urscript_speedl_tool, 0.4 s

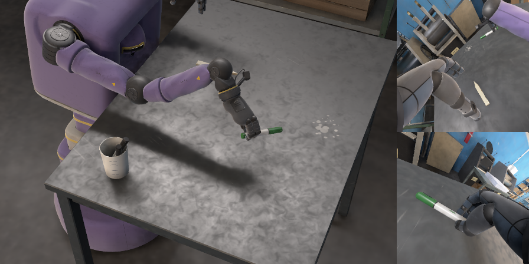R 133 1262 1243, 13 99 -7, 45 -12 -88, 11, tips 17 29 105, 26 56 106, 7 56 106. L -46 1088 1642, 0 100 0, -91 0 42, 83, tips 17 11 104, 26 -92 107, 7 -92 107. Camera 2354, -1 71 70, 100 1 0

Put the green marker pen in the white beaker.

speedl(in_tool([-0.083, -0.025, -0.123, -0.32, -0.42, -0.52]), a=5) # right
rq_move(255) # right
set_thumb([0.000, 0.001, -0.002]) # right
set_index([0.000, -0.002, 0.000]) # right
set_middle([0.000, -0.003, 0.000]) # right
speedl(in_tool([0.000, 0.000, 0.000, 0.00, 0.00, 0.00]), a=5) # left
rq_move(0) # left
set_thumb([0.000, 0.000, 0.000]) # left
set_index([0.000, 0.000, 0.000]) # left
set_middle([0.000, 0.000, 0.000]) # left
